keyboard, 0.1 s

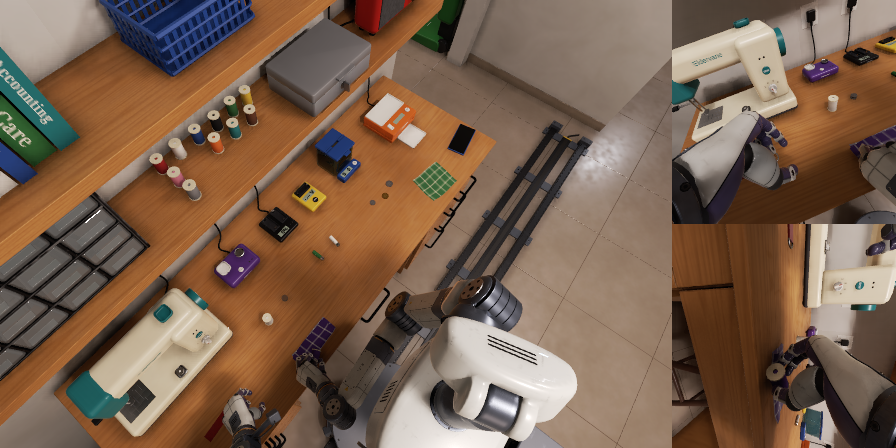R -37 1294 152, 16 71 69, -98 0 22, 23, tips 15 29 124, 24 67 126, 6 65 125, -10 40 59, -21 40 54. L -194 1178 38, 24 93 29, 78 0 -63, 18, tips 15 -24 124, 15 -70 125, 6 -44 74, -10 -40 66, -21 -39 60. Base. Camera 2098, 2 90 44, 100 -2 0

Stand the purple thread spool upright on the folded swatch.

R> r6 x14 L> x1
